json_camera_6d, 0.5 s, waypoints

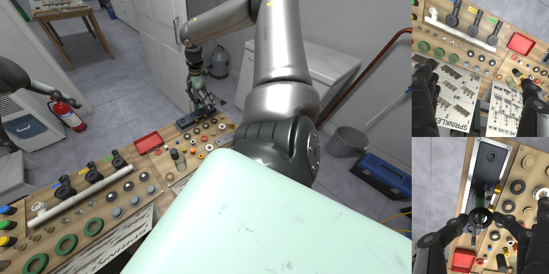R -47 -193 781, 0 62 79, 84 43 -33, 35, tips 0 -27 145, 23 90 139, 0 26 147, -23 90 139. L -388 -38 357, 0 62 79, 54 -66 52, 126, tips 0 76 145, 23 -74 147, 0 -74 147, -23 -74 147. Camera 621, 0 -62 -79
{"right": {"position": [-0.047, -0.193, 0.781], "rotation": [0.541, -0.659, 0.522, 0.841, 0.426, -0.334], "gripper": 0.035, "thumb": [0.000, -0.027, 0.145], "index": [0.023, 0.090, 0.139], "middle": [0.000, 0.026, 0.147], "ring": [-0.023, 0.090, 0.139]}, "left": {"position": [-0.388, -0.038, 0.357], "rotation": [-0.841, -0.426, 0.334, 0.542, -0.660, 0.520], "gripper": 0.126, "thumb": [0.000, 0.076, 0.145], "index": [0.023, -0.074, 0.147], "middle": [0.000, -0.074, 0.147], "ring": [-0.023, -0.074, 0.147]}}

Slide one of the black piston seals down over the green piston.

{"right": {"position": [-0.047, -0.185, 0.794], "rotation": [0.542, -0.662, 0.518, 0.841, 0.428, -0.332], "gripper": 0.020, "thumb": [0.000, -0.021, 0.144], "index": [0.023, 0.083, 0.143], "middle": [0.000, 0.017, 0.144], "ring": [-0.023, 0.083, 0.143]}, "left": {"position": [-0.387, -0.039, 0.357], "rotation": [-0.841, -0.427, 0.334, 0.542, -0.661, 0.520], "gripper": 0.126, "thumb": [0.000, 0.076, 0.145], "index": [0.023, -0.074, 0.147], "middle": [0.000, -0.074, 0.147], "ring": [-0.023, -0.074, 0.147]}}
